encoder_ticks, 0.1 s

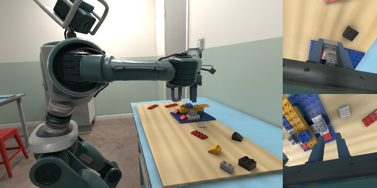R joints 85 27 -77 78 -97 99 -107, 543 -141 132, 1 0 -100, -39 -92 0, 27. L joints 77 7 -68 59 -112 101 127, 569 48 89, -1 0 -100, 99 -17 -1, 31. Torso joints 337. Base. Camera 56 -759 325, 33 92 -21, 94 -35 -5
3013,2358,1177,2936,939,3180,828,27,2926,2131,1278,2714,778,3195,3494,31,337,0,0,2048

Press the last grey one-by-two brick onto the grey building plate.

2989,2482,1192,3043,952,3182,923,27,2955,2028,1267,2580,770,3165,3460,1,337,0,0,2048
